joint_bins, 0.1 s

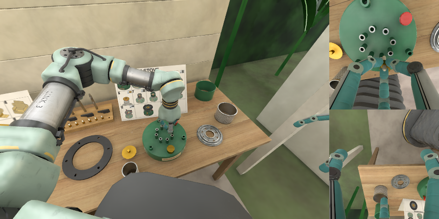R joints 113 75 -96 117 -123 127 88, 378 -402 297, 0 0 -100, 1 100 0, 142, tips 0 -82 147, 71 41 147, -71 41 147. L joints 96 22 -106 105 -115 90 12, 461 66 147, -1 1 -100, 73 -68 -1, 7, tips 0 12 146, 9 -5 146, -11 -6 146. Torso joints 404. Base. Camera 105 13 640, 68 14 -72, 20 -98 0

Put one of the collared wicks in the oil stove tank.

128 128 128 128 128 128 128 255 128 128 128 128 128 128 128 128 128 126 128 127 128 126 127 129 0 128 128 128 128 128 128 128 128 128 128 128 128 128
